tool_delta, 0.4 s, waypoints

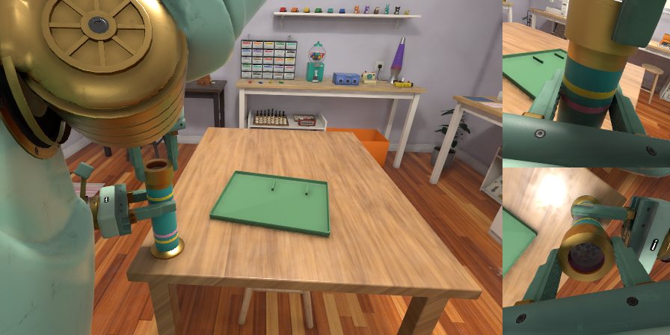R -173 245 471, 0 100 0, -73 -1 -69, 56. L -163 316 475, 92 0 40, 40 0 -92, 48. Camera 1192, 1 45 89, 100 -2 0

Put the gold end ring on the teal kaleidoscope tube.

R500500502500500500494 L500500500500499500494
